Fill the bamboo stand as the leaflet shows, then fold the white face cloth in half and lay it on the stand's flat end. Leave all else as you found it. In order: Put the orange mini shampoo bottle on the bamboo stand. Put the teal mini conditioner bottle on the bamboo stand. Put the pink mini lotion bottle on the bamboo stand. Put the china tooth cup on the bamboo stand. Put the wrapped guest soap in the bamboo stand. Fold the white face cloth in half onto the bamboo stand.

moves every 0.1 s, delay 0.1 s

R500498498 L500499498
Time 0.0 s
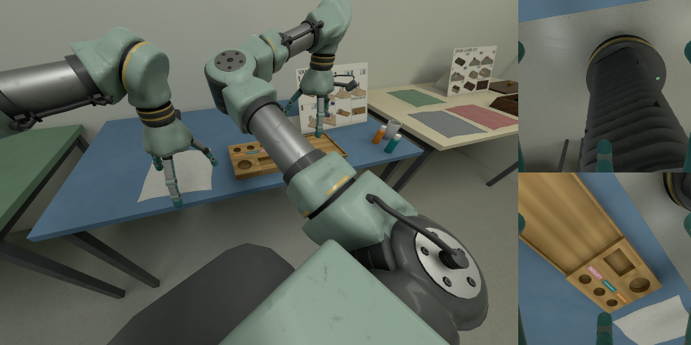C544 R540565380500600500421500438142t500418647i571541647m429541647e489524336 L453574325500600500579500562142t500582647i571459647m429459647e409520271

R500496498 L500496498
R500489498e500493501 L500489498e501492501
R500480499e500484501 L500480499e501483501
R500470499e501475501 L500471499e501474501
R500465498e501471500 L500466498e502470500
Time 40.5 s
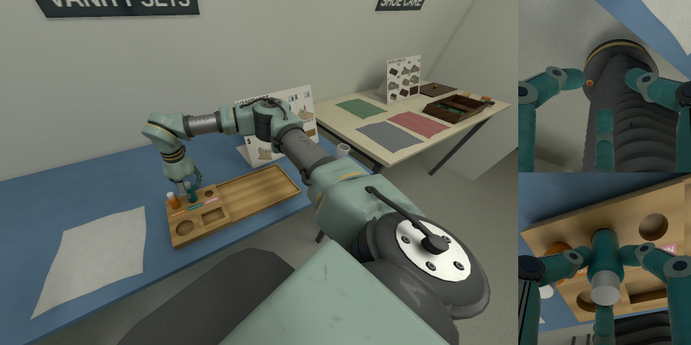C544 R438615347500600500595500469026t500480646i519511646m482510647e509550351 L390587249500600500492500600043t500530647i525485647m474485647e367537184

R501506500
R502506500
R502506499
R502506499
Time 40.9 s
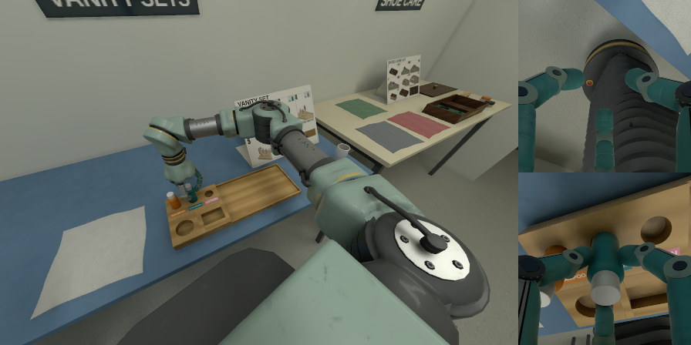C544 R438618347500600500595500469026t500480646i519511646m482510647e509552351 L390587249500600500492500600043t500530647i525485647m474485647e367537184

R501506499
R501506500
R501506500
hold
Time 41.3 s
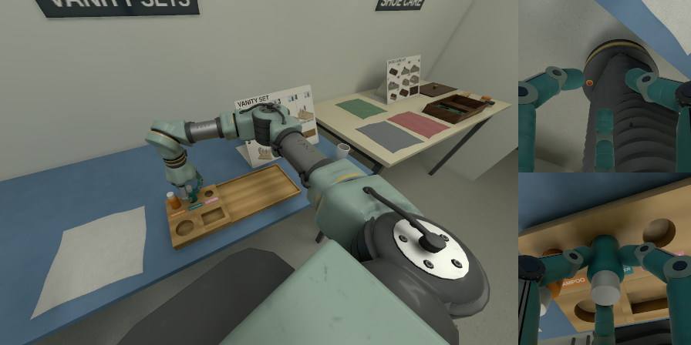C544 R438620346500600500595500469026t500480646i519511646m482510647e509553351 L390587249500600500492500600043t500530647i525485647m474485647e367537184

Rm518486489
Rt500518491i480487488m521485486
Rt500520490i477486486m523483484
Rt500521489i476485485m525483483
Rt500519490i478486487m522484485
R501500500t500509496i490493495m511493494
R501499500t500499500i501500500m500500501
R501498500t500498500i502501500m499501500
Rt500497500i502501500m498501500
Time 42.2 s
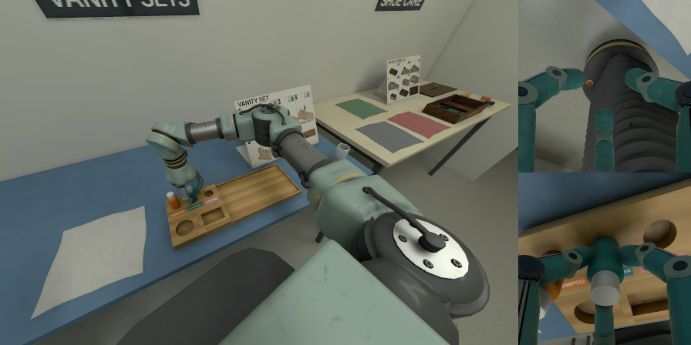C544 R438620347500600500595500469028t500478646i520512646m482510647e508554351 L390587250500600500492500600043t500530647i525485647m474485647e367537184

Rt500497500i503502500m497502499
Rt500490500i509505500m490505499
Rt500487500i511506500m487508500
R502498499i508505500m489506500
hold
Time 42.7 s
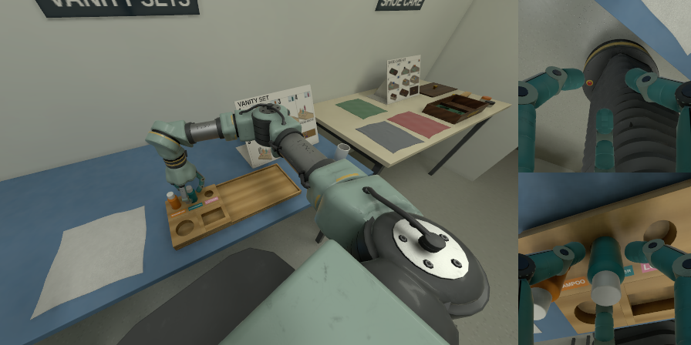C544 R438620347500600500595500469046t500469646i527516646m474515646e509554351 L390587250500600500492500600043t500530647i525485647m474485647e367537184

Rm498501500
R501493500500501500500
R501486500500502500500
R502471500501504500500
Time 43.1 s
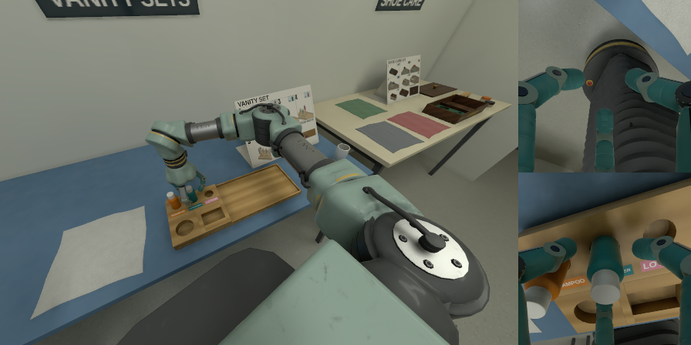C544 R438620347500600500595500469057t500463646i531518646m468518646e509553351 L390587249500600500492500600043t500530647i525485647m474485647e367537184

R504459500501507500500
R518455504502510500500
R535462508502512500500
R552476513503512500500
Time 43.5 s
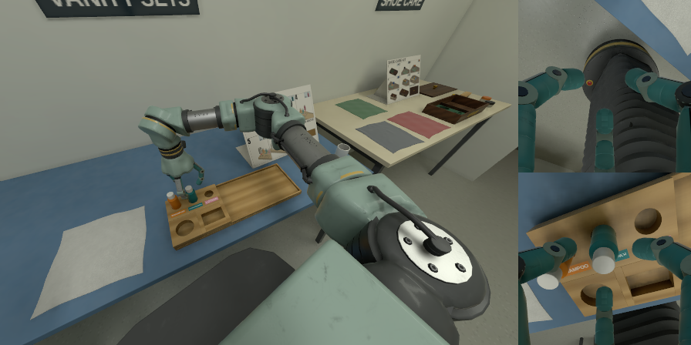C544 R440609347500600501593501462057t500463646i531519646m468518646e510546352 L390587249500600500492500600043t500530647i525485647m474485647e368537184

R561488516503512500500
R566496518502511500500
R567499518502511500500
R567500517502511500500
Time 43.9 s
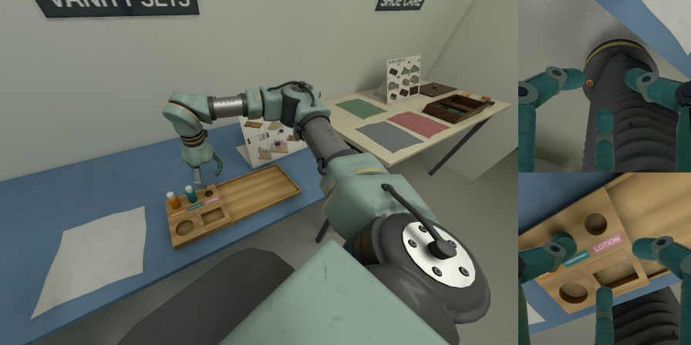C544 R457603352500600505586502450057t500463646i531519646m468518646e528542356 L390587250500600500492500600043t500530647i525485647m474485647e367537184

R567500517503511499500
R567500516502511499500
R568500516502511499500
R568500515502511500500
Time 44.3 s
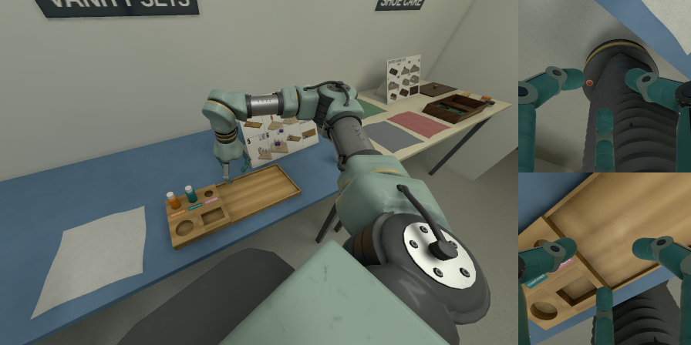C544 R480603359501600507579504439057t500463646i531519646m468518646e550543357 L390587250500600500492500600043t500530647i525485647m474485647e367537184

R568501514503511500500
R568501512503511500500
R568501511503511499500
R568500509502511499500
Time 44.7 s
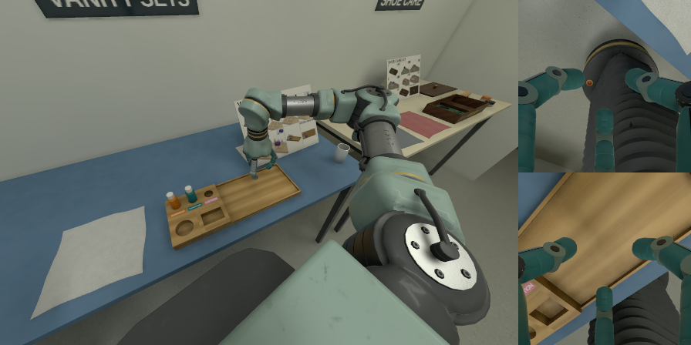C544 R502604364501599510571506430057t500463646i531519646m468518646e571544352 L389587250500600500492500600043t500530647i525485647m474485647e367537184

R568500508502511500500
R568500507502511500500
R569500506503511500500
R569500504503511499500
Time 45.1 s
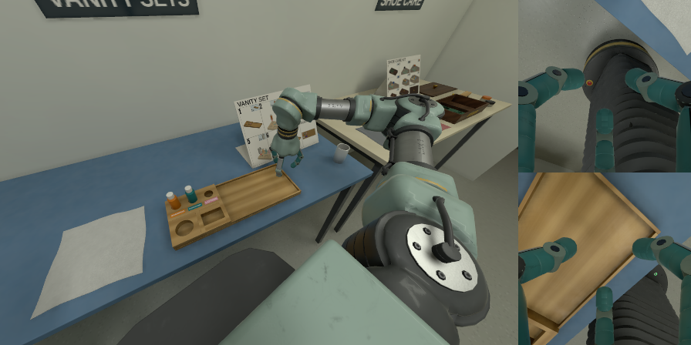C544 R525604368503599512561508421057t500463646i531519646m468518646e591546342 L389587250500600500492500600043t500530647i525485647m474485647e367537184

R569500502503511499500
R568500499503511499500
R568500497502511500500
R568500495502512500500
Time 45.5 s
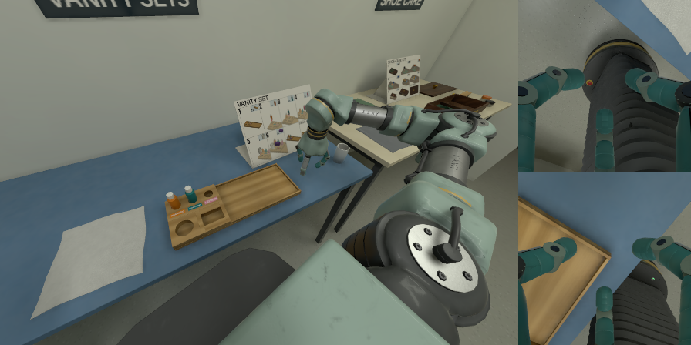C544 R548605370505599515551511414057t500463646i531519646m468518646e608549329 L389587250500600500492500600043t500530647i525485647m474485647e367537184

R568500493502512500500
R568500490503511499500e529510452
R568499488503511499500e527511450
R567500486503511499500
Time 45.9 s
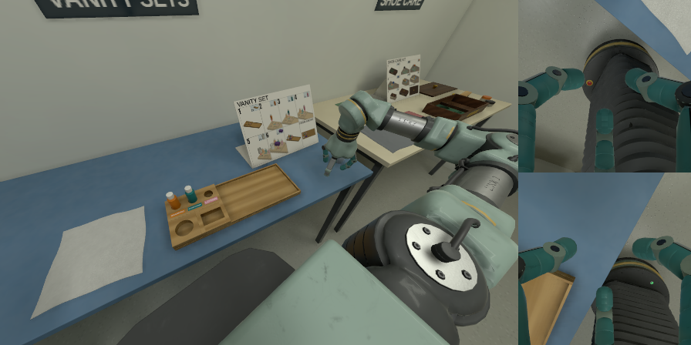C544 R570605368507598517539513409057t500463646i531519646m468518646e620552313 L389587250500600500492500600043t500530647i525485647m474485647e366537184

R567500484503511500500
R567500483503511500500
R566500483503511500500e513506455
R563499484502511499500e510506460
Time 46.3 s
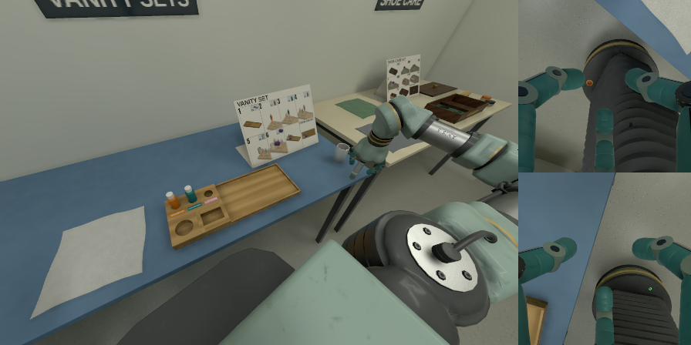C544 R593605364509598519527516405057t500463646i531519646m468518646e628555295 L389587250500600500492500600043t500530647i525485647m474485647e366537184

R558499486502510499500
R545499488502508500500
R532500491502505500500
R517499494501503500500
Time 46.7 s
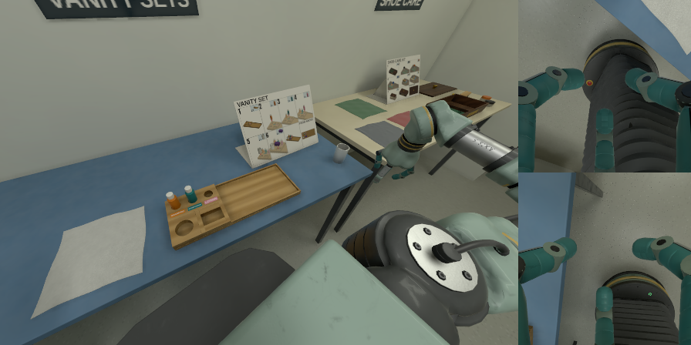C544 R613606360511597520516518403057t500463646i531519646m468518646e631557283 L389587250500600500492500600043t500530647i525485647m474485647e366537184

R508499497
hold
hold
hold
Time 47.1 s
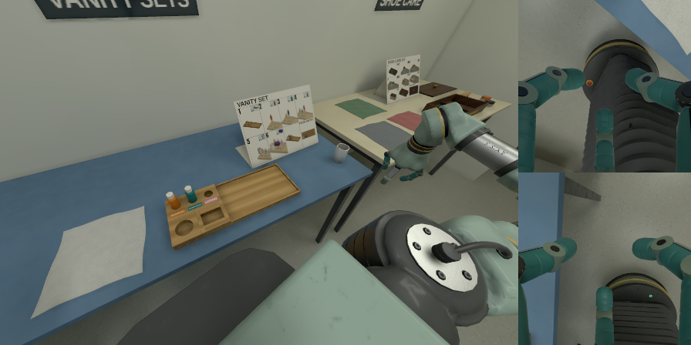C544 R617606359512597521513519403057t500463646i531519646m468518646e631557280 L389587250500600500492500600043t500530647i525485647m474485647e366537184

hold
hold
R499498498
R498498498
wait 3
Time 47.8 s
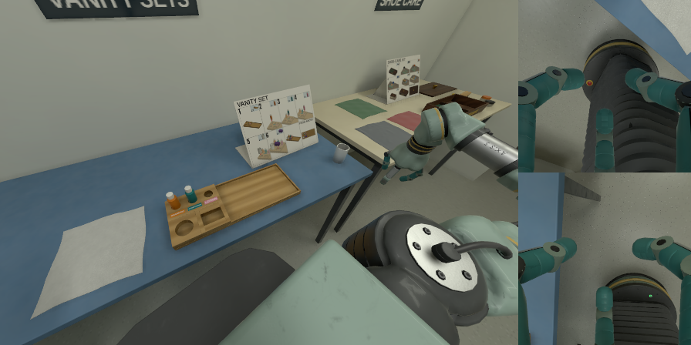C544 R617606359512597521513519403057t500463646i531519646m468518646e631557280 L389587250500600500492500600043t500530647i525485647m474485647e366537184

hold
B498498502
B496494506
B492489511
B488483515
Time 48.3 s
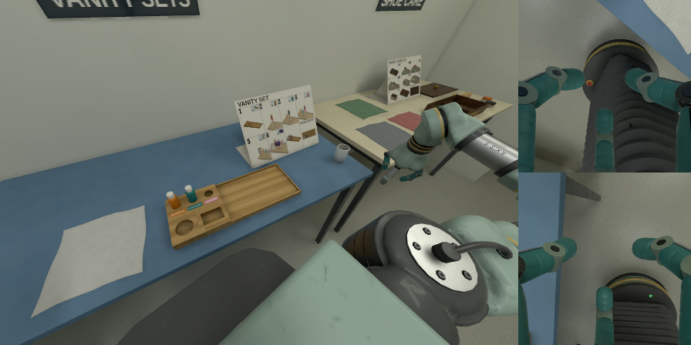C544 R617606359512597521513519403057t500463646i531519646m468518646e632557280 L389587250500600500492500600043t500530647i525485647m474485647e367537185

B485478520
B482474525
B479470529
B475465533
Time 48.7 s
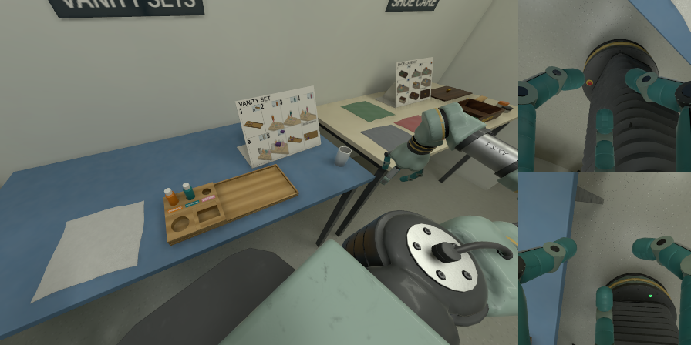C544 R617606358512597521513519403057t500463646i531519646m468518646e631557280 L389587250500600500492500600043t500530647i525485647m474485647e367537184

B473461537
B471457540
B468453544
B466450547
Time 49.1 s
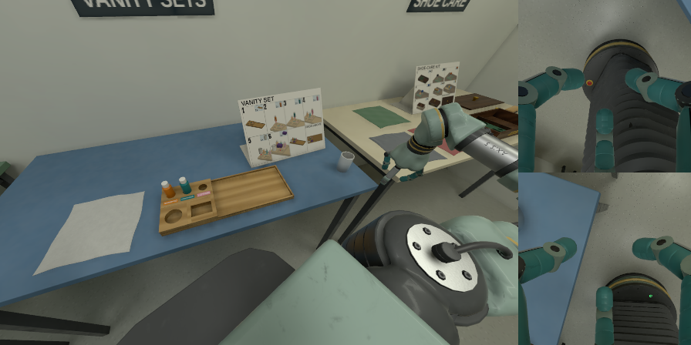C544 R617606359512597521513519403057t500463646i531519646m468518646e632557280 L389587250500600500492500600043t500530647i525485647m474485647e367537185

B465447550
B463444552
B461442554
B460440555
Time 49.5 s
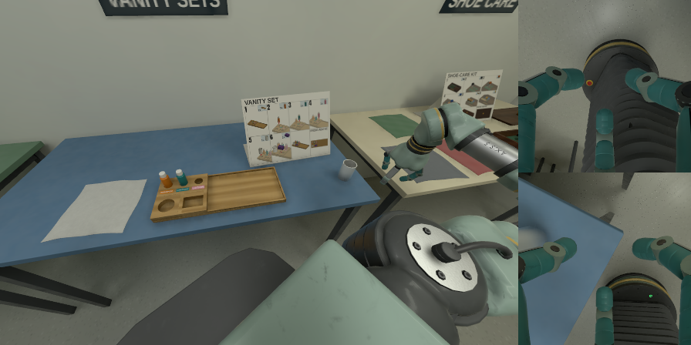C544 R617606359512597521513519403057t500463646i531519646m468518646e631557280 L389587250500600500492500600043t500530647i525485647m474485647e367537185

B460439557
B459438558
B459437558
B459437558
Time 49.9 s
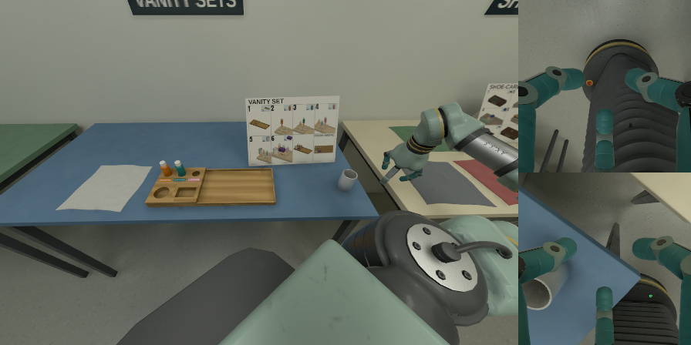C544 R617606359512597521513519403057t500463646i531519646m468518646e631557280 L389587250500600500492500600043t500530647i525485647m474485647e366537185

B459437558
B459438558
B460439557
B461441555
